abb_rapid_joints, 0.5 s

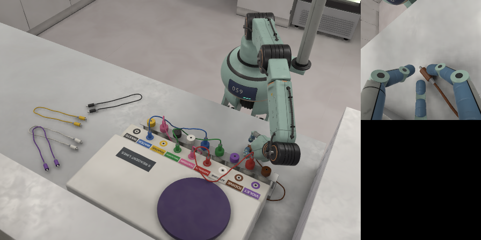R joints -28 66 46 -15 108 -15, 460 194 29, -52 -53 -67, 47 48 -74, 24, tips 0 -20 147, 18 10 147, -18 10 147. Torso joints 298. Base. Camera 1360 392 1027, -62 -35 -70, -50 86 1
MoveAbsJ [-28.1,66.4,46.2,-15.5,108.5,-14.6], vmax, fine, tool0;
g_MoveTo 24.4;
Set_thumb [0.0,-20.2,146.7];
Set_index [17.8,9.7,146.8];
Set_middle [-17.5,9.9,146.8];
Set_torso [298.2];
Set_base [0.0,0.0,0.0];

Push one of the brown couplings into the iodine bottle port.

MoveAbsJ [-28.1,67.4,45.8,-15.5,107.8,-14.4], vmax, fine, tool0;
g_MoveTo 24.9;
Set_index [17.8,9.8,146.8];
Set_middle [-17.8,9.8,146.8];
Set_base [-0.2,0.2,0.0];
